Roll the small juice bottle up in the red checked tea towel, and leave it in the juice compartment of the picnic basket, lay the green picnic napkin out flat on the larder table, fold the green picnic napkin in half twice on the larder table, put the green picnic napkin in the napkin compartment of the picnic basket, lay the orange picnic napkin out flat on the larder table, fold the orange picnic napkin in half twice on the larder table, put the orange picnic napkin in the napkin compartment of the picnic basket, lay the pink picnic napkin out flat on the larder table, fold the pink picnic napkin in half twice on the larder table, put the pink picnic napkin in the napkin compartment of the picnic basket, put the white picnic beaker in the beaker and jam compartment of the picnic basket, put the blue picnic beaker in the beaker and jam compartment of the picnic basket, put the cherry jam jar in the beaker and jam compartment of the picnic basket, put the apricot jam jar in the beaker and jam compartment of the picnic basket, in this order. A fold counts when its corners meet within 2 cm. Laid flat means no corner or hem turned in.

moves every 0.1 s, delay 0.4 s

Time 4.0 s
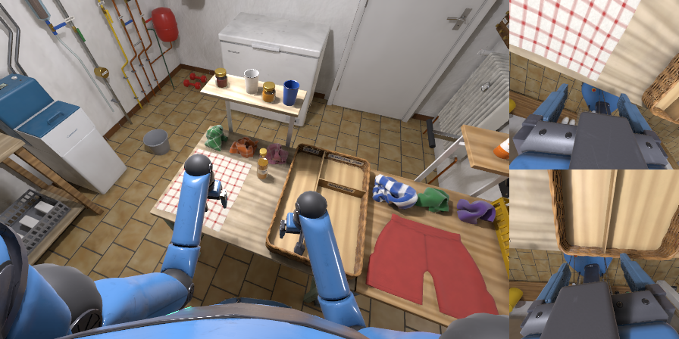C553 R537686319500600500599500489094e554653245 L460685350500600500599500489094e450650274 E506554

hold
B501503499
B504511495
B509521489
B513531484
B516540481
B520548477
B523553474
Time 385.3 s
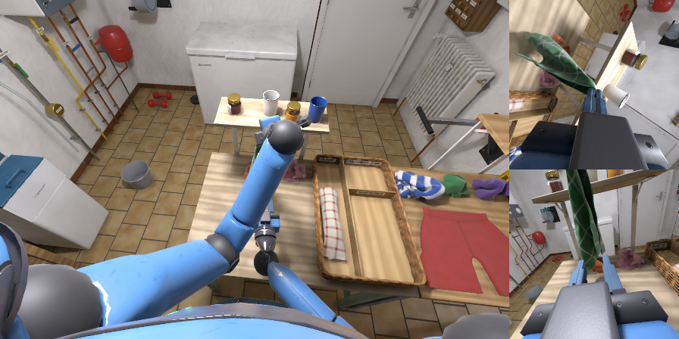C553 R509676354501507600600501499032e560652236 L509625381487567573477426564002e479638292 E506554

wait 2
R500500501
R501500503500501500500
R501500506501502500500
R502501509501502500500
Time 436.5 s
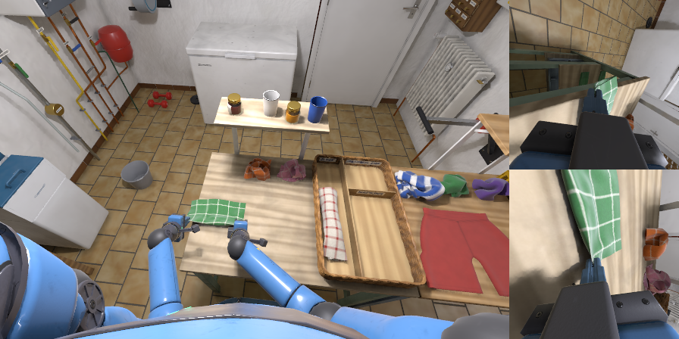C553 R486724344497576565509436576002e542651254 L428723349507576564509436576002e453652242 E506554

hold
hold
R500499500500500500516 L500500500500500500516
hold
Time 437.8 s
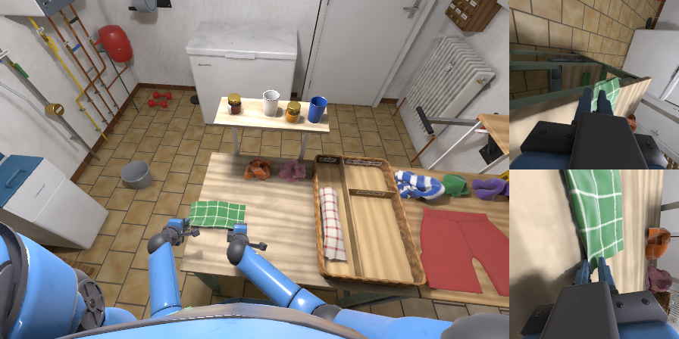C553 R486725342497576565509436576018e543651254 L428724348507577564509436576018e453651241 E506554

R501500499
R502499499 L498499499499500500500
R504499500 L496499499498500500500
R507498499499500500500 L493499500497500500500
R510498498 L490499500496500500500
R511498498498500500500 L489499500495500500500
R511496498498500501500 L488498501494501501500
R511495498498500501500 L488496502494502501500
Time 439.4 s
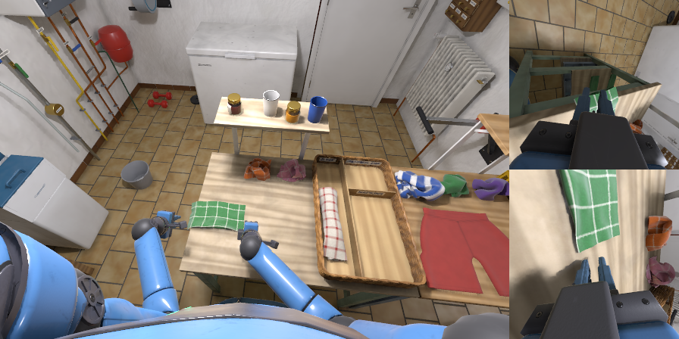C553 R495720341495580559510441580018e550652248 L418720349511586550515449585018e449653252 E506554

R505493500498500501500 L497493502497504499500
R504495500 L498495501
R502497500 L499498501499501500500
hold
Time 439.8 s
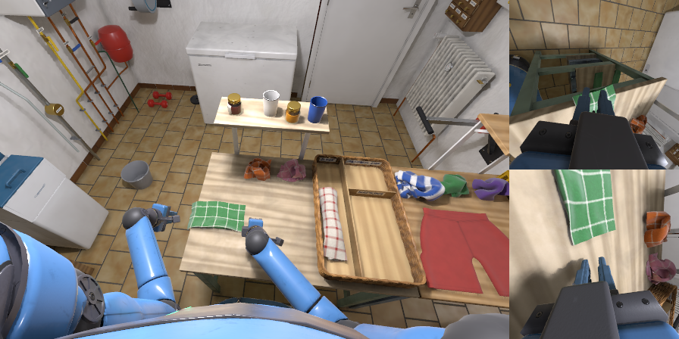C553 R499715340493583555512446583018e552653246 L415715351516589542524455586018e446653258 E506554

L500500500
hold
hold
R501499500500500501500 L500499500500501500532
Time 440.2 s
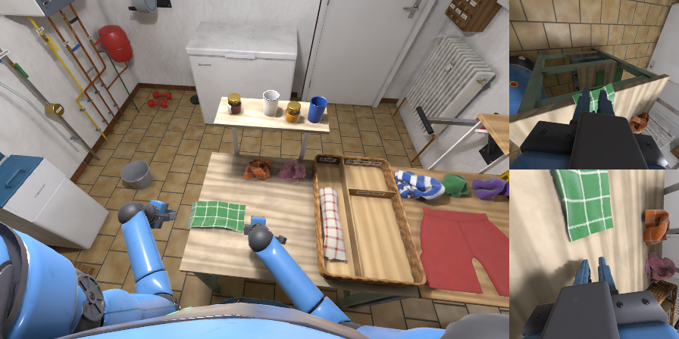C553 R500713340492584554513447584018e553653245 L414713352518590539527458587018e444652261 E506554

R502499500500501501500
R506497499499502501500 L500499500501503500500
R510493498499503502500 L500498501502507500500
R515490496498505504500 L500497502503510499500
R520488495498507505500 L499497502503512499500
R524486496498508506500 L499496503504515499500
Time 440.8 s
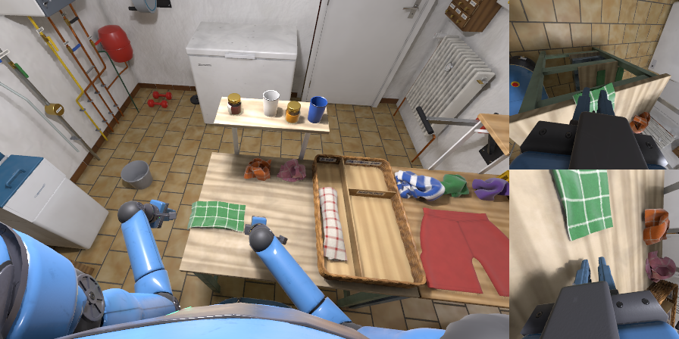C553 R501713340492584554514447584018e553653245 L414713352518590538527458586022e444652261 E506554

R526485497497508506500 L500495503504516499500
R525484497497508506500 L499495503504515499500
R525484497498508505500 L500496503504515499500
R527485497498508505500 L500496503505516499500
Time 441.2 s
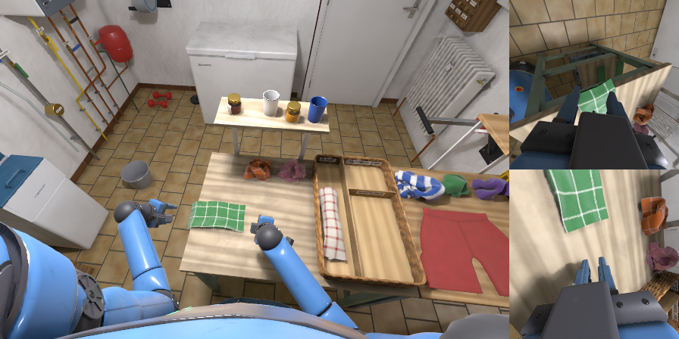C553 R508709339491585552523451584018e556653241 L414712353525589539539454580050e442652263 E506554

R528486495497508506500 L499497502505516499500
R528487494497508505500 L500499502505514498500
R529489493497508504500 L502500502507513497500
R531490493497508503500 L502501502508513496500
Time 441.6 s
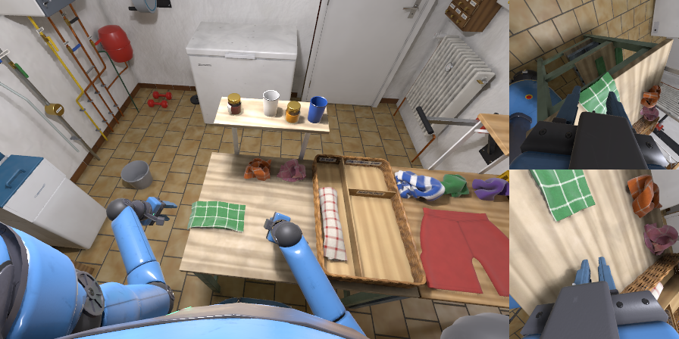C553 R519701337490586550537457582018e558652235 L414710354536586537556449565050e439651267 E506554

R533491493497508503500 L502502501509514495500
R533492493497508503500 L502502501509513495500
R533493492497508503500 L502502501508512495500
R534492491497508503500 L502502501509513495500
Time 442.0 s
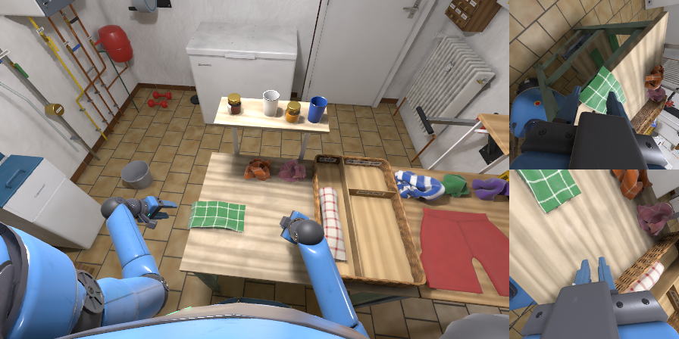C553 R533695334489587547552465578018e557651228 L414710356548580536568440543050e434650272 E506554

R534491491497508503500 L503503500509513495500
R532492492497508503500 L502503500508512496500
R530493493497507502500 L501502500508511496500
R524494495498505501500 L501501500506509497500
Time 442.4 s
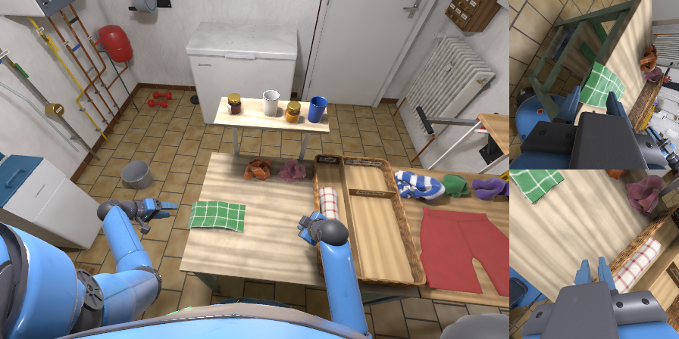C553 R546692331489589545561470573018e555651225 L415710356560572535569431523050e430648276 E506554

R518496497498504501500 L501501500504507498500
R511498499 L501501500502504498500
L500500500501501499500
R501500499500501500500
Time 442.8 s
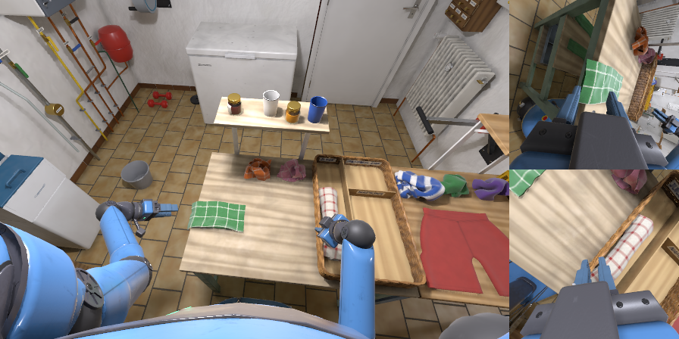C553 R561688327490590542571477567018e551651225 L416712356571563532566425500050e424645282 E506554

hold
hold
hold
R500501501 L500501500
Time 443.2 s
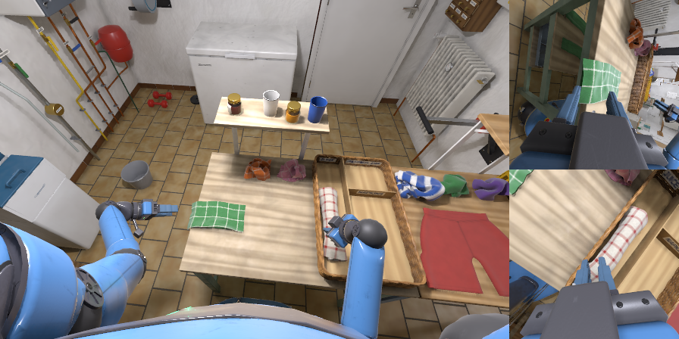C553 R566687326490591541573479564018e550651227 L417712356575559530564423493050e421643284 E506554

R500505501e500506501 L500505500e500505500
R500513500e500514501 L500513500e500514500
R500519499e500520500 L500519500e500520500
R500520500e500521501 L500520500e501521500
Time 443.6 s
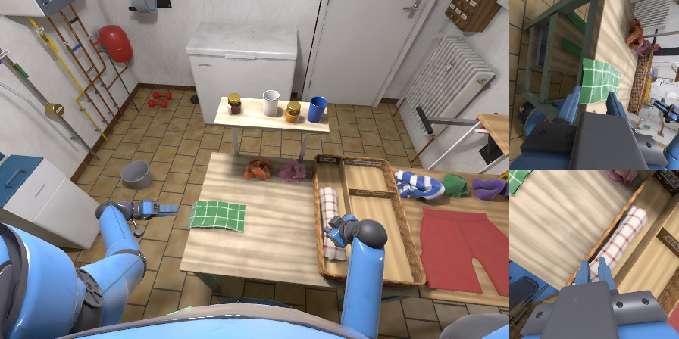C553 R566687326491591541574479564018e550651227 L416712356575559530564423493050e421643285 E506554

R500516500e500518501 L500516500e501518499
R500509500e500510501 L500508500e501510499
hold
hold
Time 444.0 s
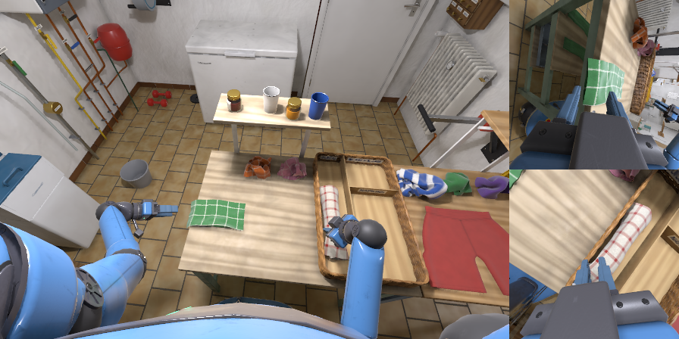C553 R566688326491591541574479564018e550651227 L416713356575559530564423493050e421643285 E506554

hold
hold
hold
R500499500
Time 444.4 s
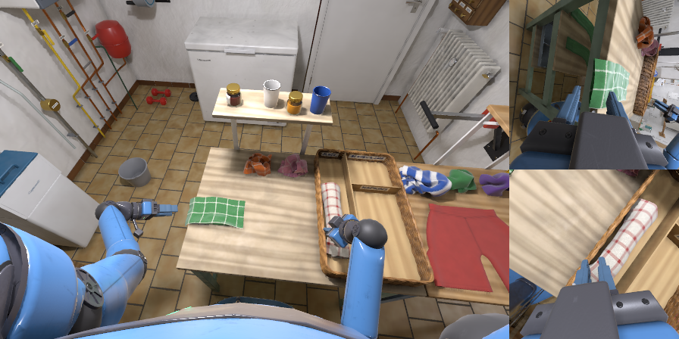C553 R566687326491591541574479564018e550651227 L416712356575559530564423493050e421643284 E506554

Re500506502 Le502507498
Re501511503 Le504514496
Re501515505 Le505518494
Re501517506 L500498500e505519495
R500499500e502519507 Le505520495
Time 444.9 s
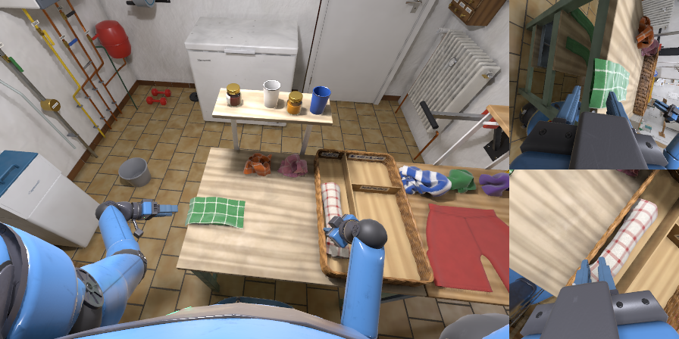C553 R566687326491591541574479564018e550651227 L416712356575559530564423493050e421643284 E506554

Re502519507 L500500500e504520496
Re502518507 Le503519497
R500500500e502515507 Le502516497
R500501500e501512506 L500500500e502512498
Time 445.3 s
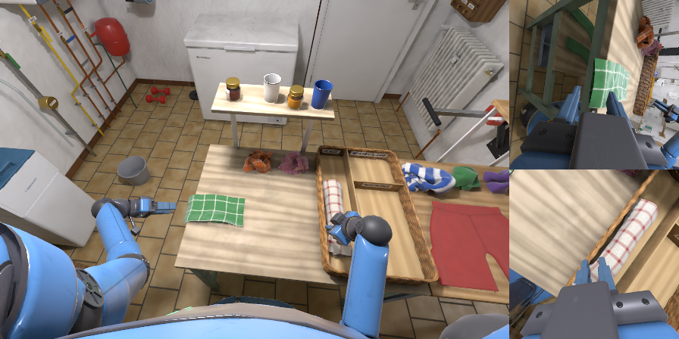C553 R566681326491591541574479564018e550650228 L416705356575560530564423493050e423644282 E506554

Re501507504 Le501507499
hold
hold
hold
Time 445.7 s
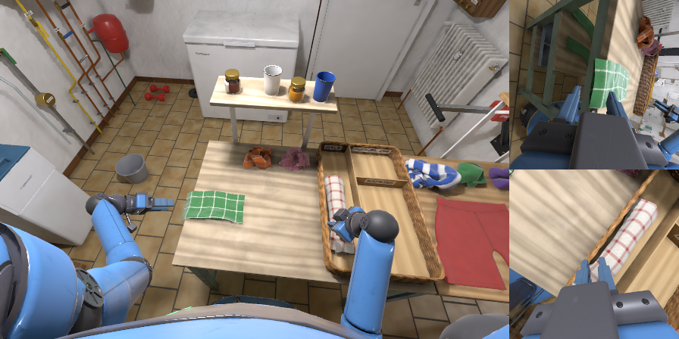C553 R566673326491591541574479564018e551652231 L416698356575560530564423493050e425646280 E506554

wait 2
L501501500
L502502500500500498500
L503503500500500496500
L503503501499500496500
L503503501499500496500
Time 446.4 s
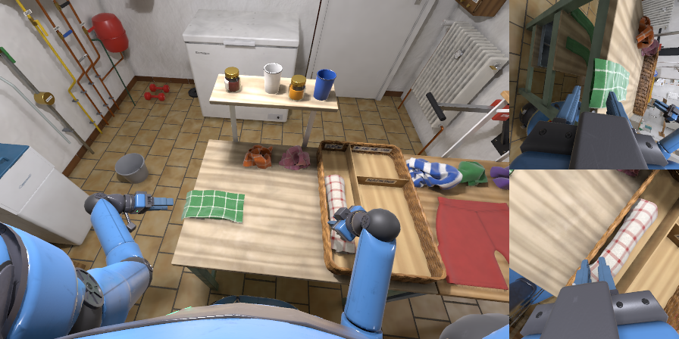C553 R566672326491591541574479564018e551652232 L416697356575559530564423493050e425646280 E506554

L504503501500500495500
L504504501500500495500
L504504500499500496500
L504503500499500496500
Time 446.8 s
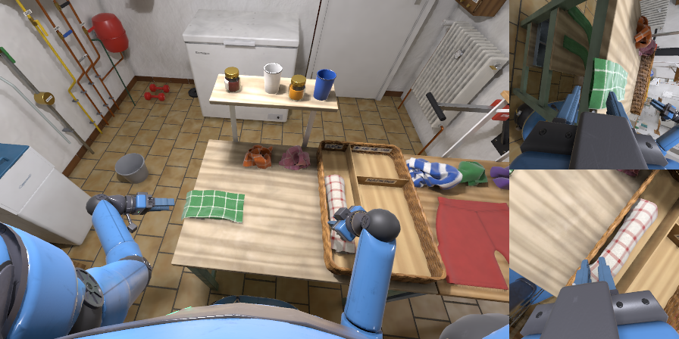C553 R566673326491591541574479564018e551652232 L418699357578556529560420494050e423645282 E506554

L504503501500500495500
L504503501500500495500
L504504500500500496500
L503504501500500496500
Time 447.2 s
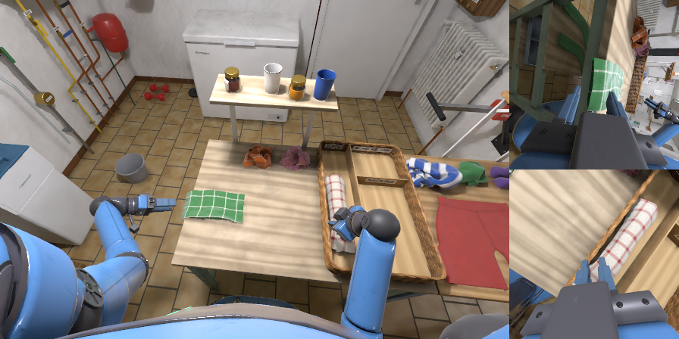C553 R566673326491591541574479564018e551652232 L419700357581551529554416494050e422644283 E506554

L503503501499500496500
L504503501499500496500
L504503501500500496500
L504503501500500496500
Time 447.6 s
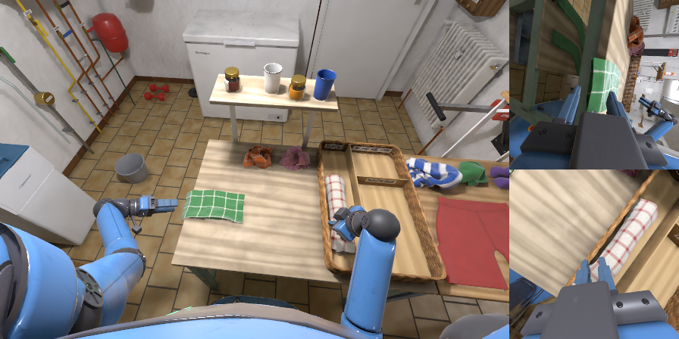C553 R566673326491591541574479564018e551652232 L421702357585545529548413494050e420643285 E506554

L504503501499500497500
L504501501499500498500
L505501501500500498500
L506502501500500497500
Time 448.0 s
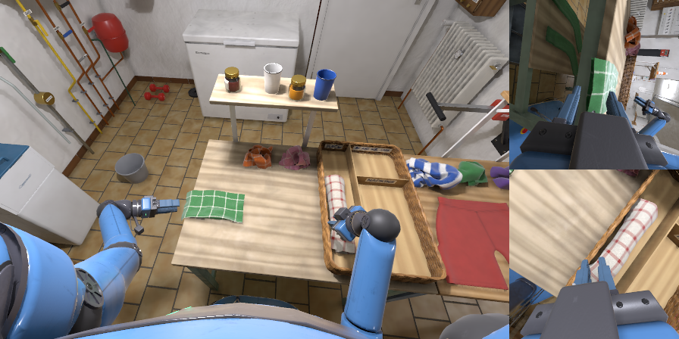C553 R566673326491591541574479564018e551652232 L423703358588539528542409495050e417640289 E506554

L505502502
L504502502500500498500
L504502501
L505501501500500499500
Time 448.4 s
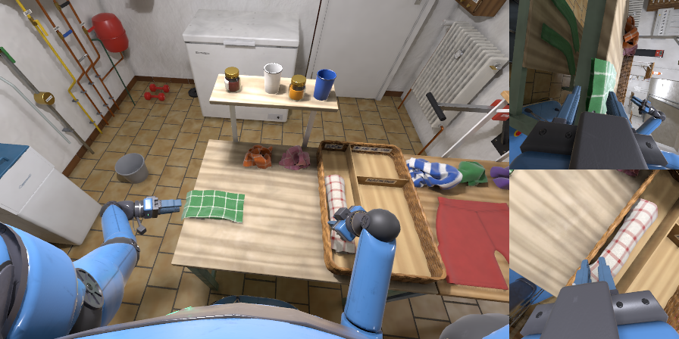C553 R566673326491591541574479564018e551652232 L425704358589536528538408496050e416639291 E506554

L506500501
L506499501
L505500501
L505500501
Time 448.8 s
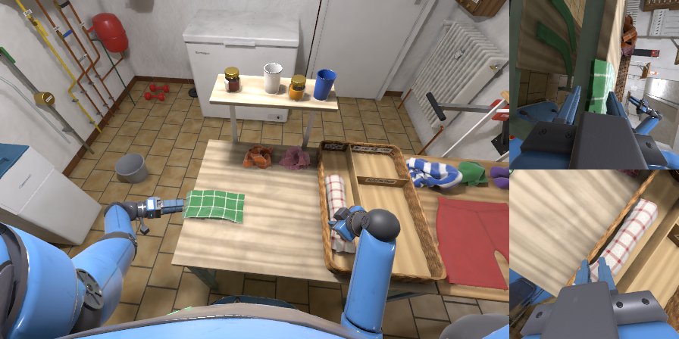C553 R566673326491591541574479564018e551652232 L427705359590533528535407496050e415637293 E506554

L505500501500500499500
L506500501
L506499502
L505499501
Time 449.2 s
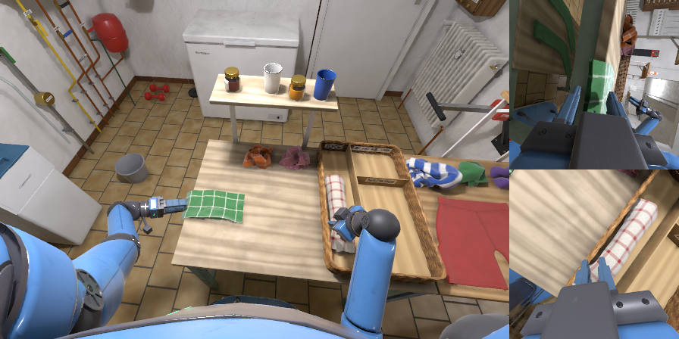C553 R566673326491591541574479564018e551652232 L429705359590532528535406496050e417638293 E506554

L504500501
hold
L501500500
hold
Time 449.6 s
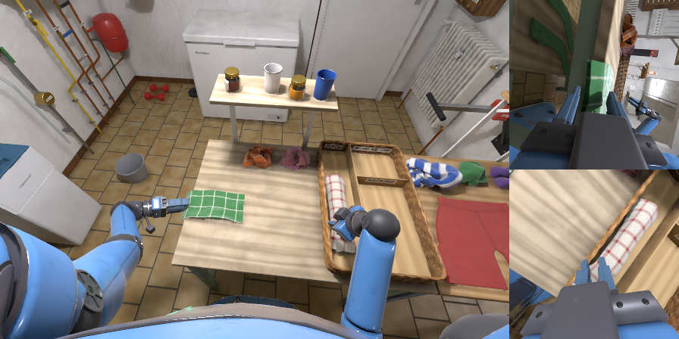C553 R566673326491591541574479564018e551652232 L432705360591532528534406496050e419639292 E506554

hold
hold
L500499500
L500498500
L500497500
